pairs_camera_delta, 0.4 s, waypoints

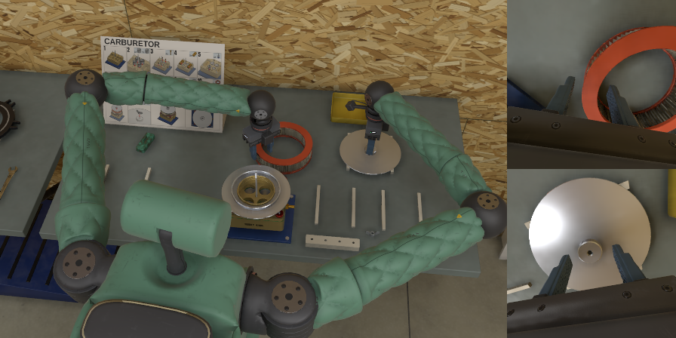R 382 -85 1986, 2 65 76, 23 -74 63, 62. L 27 -55 1966, 2 65 76, 85 -41 32, 50. Base. Camera 1512, -2 -65 -76

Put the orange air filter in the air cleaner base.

R: position x=+0 y=+0 z=+0 | L: position x=+0 y=+9 z=+10 | base forward=+0 left=+0 turn_left=+0.0
